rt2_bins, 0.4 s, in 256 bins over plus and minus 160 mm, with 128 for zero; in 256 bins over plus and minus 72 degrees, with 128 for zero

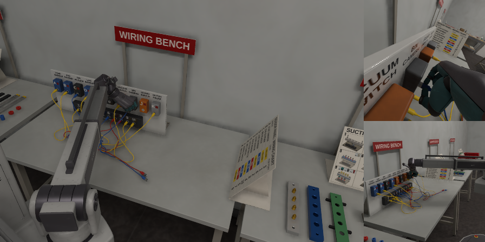R 720 388 167, 29 9 -95, 29 -96 0, 0, tips 14 37 104, 19 58 103, 7 32 69, -8 29 64, -18 31 57. Base. Camera -209 -567 1047, 68 44 -58, 58 -81 6

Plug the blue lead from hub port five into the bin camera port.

0 122 127 127 128 128 128 254 125 120 134 126 135 133 128 128 128 128 128 128 128 128 128 128 128 128
